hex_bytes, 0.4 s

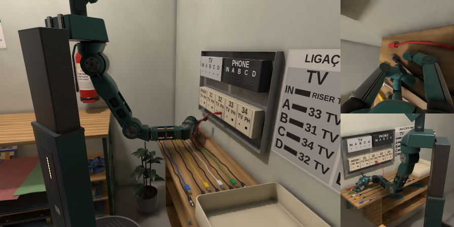R 154 472 1163, 28 57 77, -19 82 -54, 32, tips 0 29 105, 20 12 151, -18 10 149. Base. Camera 493, 0 30 95, 100 -1 0

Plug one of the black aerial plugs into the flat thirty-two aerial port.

800800800800800800CAB80080181C7DD7E581B80F7FB810800800800
